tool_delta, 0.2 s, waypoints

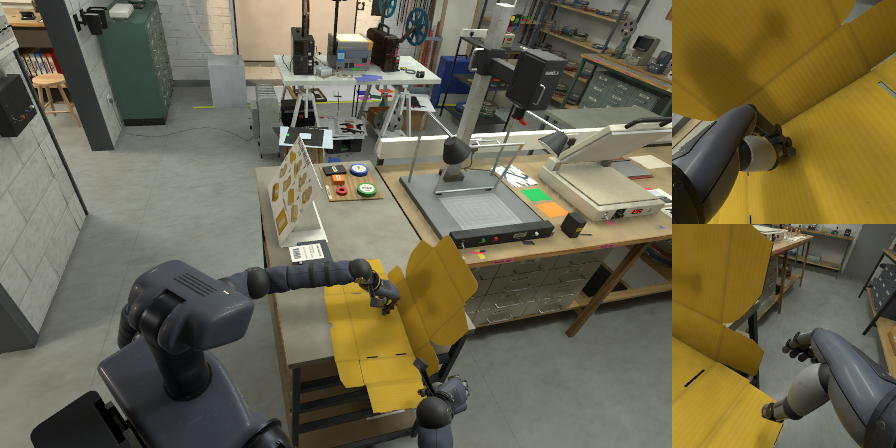R 347 953 499, -9 86 50, 94 -9 32, 80, tips 15 -1 124, 21 94 125, 4 95 125, -12 95 121, -28 96 107. L 235 984 767, 0 100 0, -97 0 -24, 0, tips 16 -58 118, 22 -44 122, 6 -50 124, -12 -45 119, -27 -53 110. Base. Camera 1860, 5 63 77, 100 -8 0

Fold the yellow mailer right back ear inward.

R498504502500500499501t500500500i500500500m500500500r500500500l500500500 L501498502500501499501t505477483i497516491m499510495r500500500l500500500
